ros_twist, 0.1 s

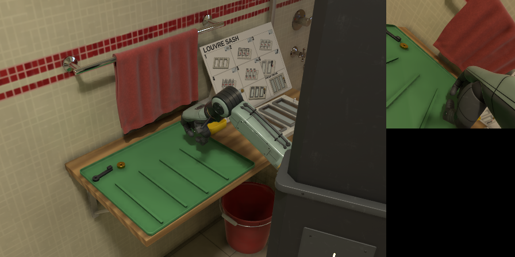R 273 467 64, 18 5 -98, 47 88 13, 4, tips 22 39 129, 24 73 131, 8 52 89, -14 48 80. Base. Camera -752 54 832, 77 32 -55, 38 -93 0

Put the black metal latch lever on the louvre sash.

twist: {linear: {x: -0.160, y: 0.165, z: -0.010}, angular: {x: -0.03, y: 0.10, z: 0.06}}
gripper: {position: 0.005}
thumb: {thumb_x: 0.000, thumb_y: 0.000, thumb_z: 0.000}
index: {index_x: 0.000, index_y: 0.000, index_z: 0.000}
middle: {middle_x: 0.000, middle_y: 0.000, middle_z: 0.000}
ring: {ring_x: 0.000, ring_y: 0.000, ring_z: 0.000}
cmd_vel: {linear: {x: 0.000, y: 0.000}, angular: {z: 0.00}}
